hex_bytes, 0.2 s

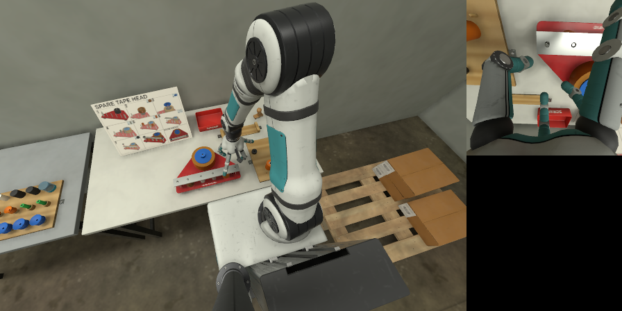R 1 761 429, 1 100 0, -80 1 61, 68, tips 0 -42 146, 113 -37 129, 25 34 146, -25 34 147, -112 -36 130. Base. Head -15 61. Camera 1776, 0 87 49, 100 0 0

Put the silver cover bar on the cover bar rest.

A2E8A781081280EA8A922800800800800800800800800800800800800800800800800800800800800
